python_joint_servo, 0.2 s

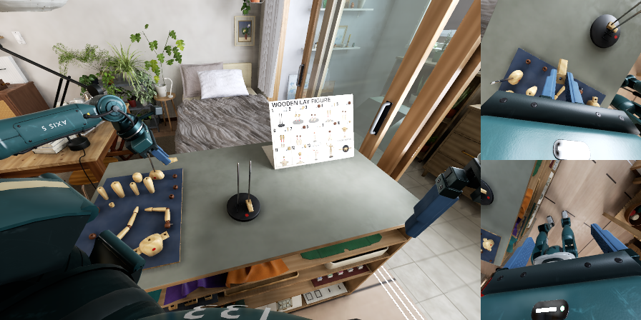R joints 95 37 -61 121 -68 115 -90, 326 -133 363, 0 0 -100, 0 -100 0, 110. L joints 93 102 -96 105 -80 65 -30, 383 499 199, 37 -20 -91, -50 -87 -1, 18. Torso joints 490. Base. Head 31 38. Camera 103 45 570, 67 41 -62, 52 -86 0
right.servo_j([1.659, 0.647, -1.059, 2.108, -1.194, 2.006, -1.577])
right.gripper.move(0.110)
left.servo_j([1.624, 1.779, -1.669, 1.832, -1.395, 1.139, -0.516])
left.gripper.move(0.018)
torso.move(0.490)
base.move(0.000, 0.000, 0.000)
head.move(0.545, 0.671)

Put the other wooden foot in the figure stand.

left.servo_j([1.627, 1.731, -1.652, 1.816, -1.334, 1.189, -0.664])
left.gripper.move(0.016)
